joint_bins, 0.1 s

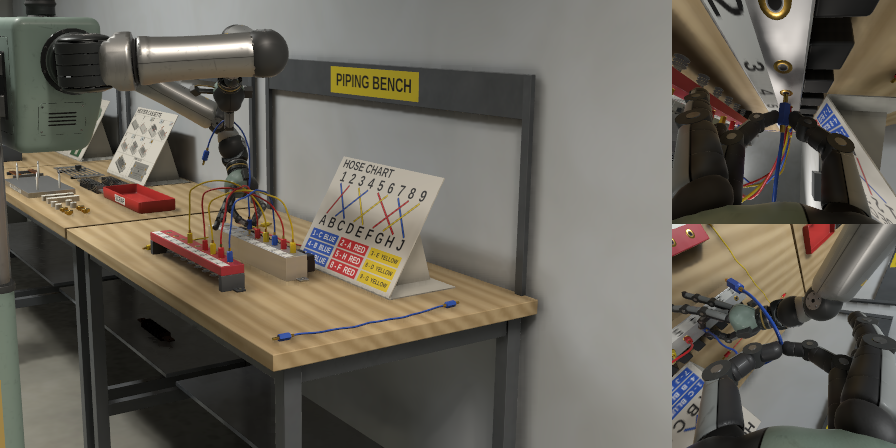R joints 93 25 -87 106 -45 -8 101, 554 144 366, 29 71 -64, 24 60 77, 0, tips 0 -11 129, 23 77 145, 0 5 131, -23 89 140. L joints 84 33 -116 69 -37 39 -48, 598 118 97, -12 -64 -76, 99 -13 -4, 6, tips 0 13 144, 23 -87 141, 0 -11 145, -23 -78 145. Torso joints 876. Base. Camera -489 -2064 608, 52 83 -21, 85 -53 0

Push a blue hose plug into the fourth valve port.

127 128 127 128 129 127 127 0 128 128 128 128 128 128 128 128 128 128 128 128 127 127 128 126 129 128 127 0 128 128 128 128 128 128 128 128 128 128 128 128 128 128 128 128
